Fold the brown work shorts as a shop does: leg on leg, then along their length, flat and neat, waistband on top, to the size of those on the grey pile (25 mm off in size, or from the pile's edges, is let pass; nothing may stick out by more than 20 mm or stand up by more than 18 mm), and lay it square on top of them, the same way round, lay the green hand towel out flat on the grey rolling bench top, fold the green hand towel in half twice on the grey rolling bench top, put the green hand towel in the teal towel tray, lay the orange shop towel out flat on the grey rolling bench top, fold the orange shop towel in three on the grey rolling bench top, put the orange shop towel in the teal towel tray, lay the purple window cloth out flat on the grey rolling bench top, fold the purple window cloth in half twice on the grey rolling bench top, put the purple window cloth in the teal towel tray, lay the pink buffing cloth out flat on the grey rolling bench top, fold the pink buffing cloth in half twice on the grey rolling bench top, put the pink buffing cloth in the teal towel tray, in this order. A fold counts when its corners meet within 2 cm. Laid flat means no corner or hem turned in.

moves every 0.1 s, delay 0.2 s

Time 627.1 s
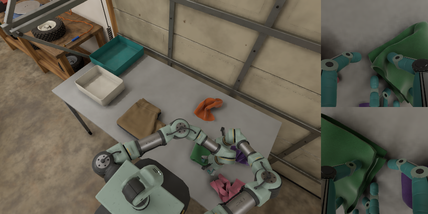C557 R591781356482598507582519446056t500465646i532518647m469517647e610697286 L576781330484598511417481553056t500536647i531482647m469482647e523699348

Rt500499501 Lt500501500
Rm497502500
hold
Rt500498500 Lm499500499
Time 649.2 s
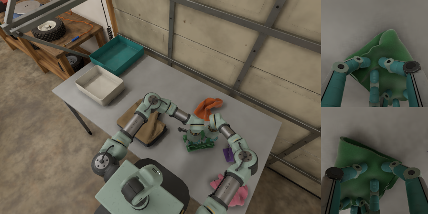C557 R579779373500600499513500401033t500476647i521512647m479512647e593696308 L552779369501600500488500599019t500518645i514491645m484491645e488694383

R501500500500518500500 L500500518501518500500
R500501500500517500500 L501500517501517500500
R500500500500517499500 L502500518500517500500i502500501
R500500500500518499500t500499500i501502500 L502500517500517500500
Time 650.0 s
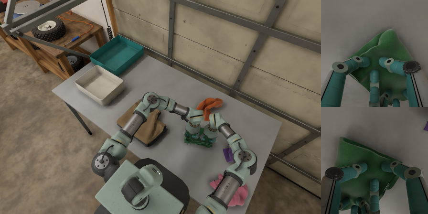C557 R579779374500600500470500405033t500476646i522512646m479512646e593697308 L553779382501600499531500595021t500518645i515490646m483491646e487694384

R498501499500516500500 L505500514501516500500
R498501499500515500500 L504500512500514500500
R498500499500512500500 L503500510500512500500m500499500
R499500499500509500500 L502501507500509500500
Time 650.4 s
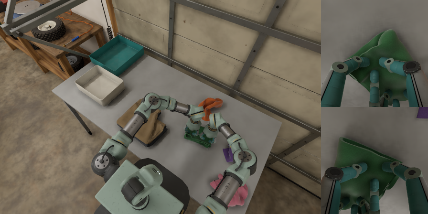C557 R579779374500600500453500412033t500476646i521512647m479512647e593697308 L555779387500600500548500588021t500518645i515490646m483491646e488694383

Rm500501500
R500501499500503500500 L500500501
Ri500501500 L500500500
hold
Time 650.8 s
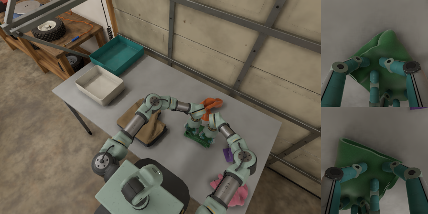C557 R579779374500600500442500418033t500476646i521512647m479512647e593698308 L556779390500600499559500581022t500518645i515490646m483490646e489695382

Lm501500500
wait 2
R500496498500500499500t500489501i508506500m492504500
R500493498500500497500t500485501i511508500m488506500
R500488497501500495500t500485500i512508499m487507499
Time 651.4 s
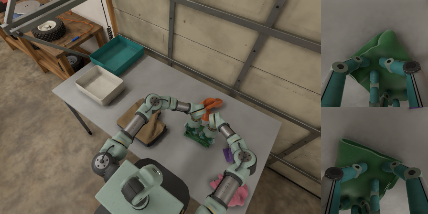C557 R579779374500600500442500419035t500474647i522513647m478513647e593698308 L556779390500600499559500581022t500518645i515490646m483490646e490695382

R499485496502500493500t500490500i506503500m490506499
R498484492504500490500t500498500i501499500m496502500
R497487486505500488500t500504499i496497500m504498500
R498492480506500486500t500510498i492495498m511494498
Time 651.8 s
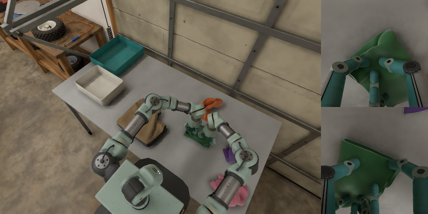C557 R579774373508600503442507419062t500459647i532519646m466519646e594693307 L556779390500600499559500581021t500518645i515490646m483490646e490695382

R499496476506500486500t500501499i500499500m500500501
R500499474506500486500t500503500i496498500m502499500
R500499475506500487500t500499501i503502501m497502501
R501501478506500486500i502501501
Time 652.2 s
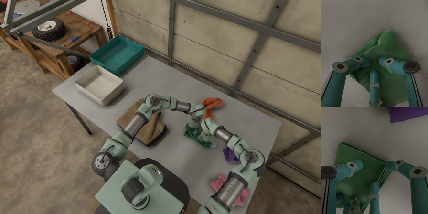C557 R579772365525596511445523420052t500465646i528516646m470517646e597686303 L556779390500600500559500581021t500518645i515490646m483490646e490695382

R501502484505500487500
R500509491503500491500
R499513496
R499515499
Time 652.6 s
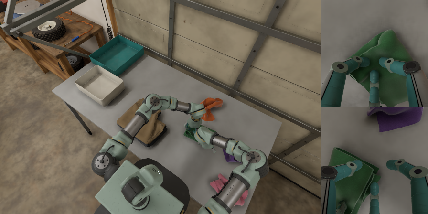C557 R580774359539590517449537422054t500465647i530517647m470517646e596684303 L556779390500600500559500581021t500518645i515490646m483490646e490695382

R500512500
R500506501
hold
hold
